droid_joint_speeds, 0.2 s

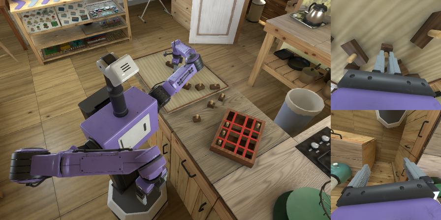R joints 170 31 41 106 4 -107 77, 392 -160 336, 0 0 -100, 0 100 0, 94. L joints 149 70 -126 77 93 -88 -103, -172 714 64, 0 0 -100, -36 93 0, 14. Torso joints 760. Base. Camera 600 -337 1067, -42 50 -75, 77 64 0

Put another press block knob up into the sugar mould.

[0.00, 0.01, 0.00, 0.00, -0.01, 0.00, 0.00, 0.00, 0.02, -0.18, -0.34, -0.02, 0.16, -0.48, 0.20, 0.91, 0.001, 0.000, 0.000, 0.00]
